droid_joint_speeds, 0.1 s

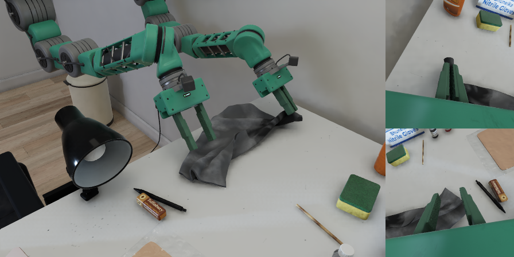R joints -7 40 48 28 147 89 -18, 777 -164 848, 67 -2 -74, -4 -100 0, 44. L joints -7 34 44 33 150 75 -9, 796 170 795, 74 5 -67, 7 -100 0, 5. Torso joints 85. Base. Camera 1179 -544 1290, -61 53 -58, 65 76 0

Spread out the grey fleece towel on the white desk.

[-0.08, 0.53, -0.62, -0.34, 0.01, -0.28, 0.34, 0.58, -0.01, 0.00, 0.00, 0.00, 0.00, 0.00, 0.01, 0.93, 0.000, 0.000, 0.000, 0.00]
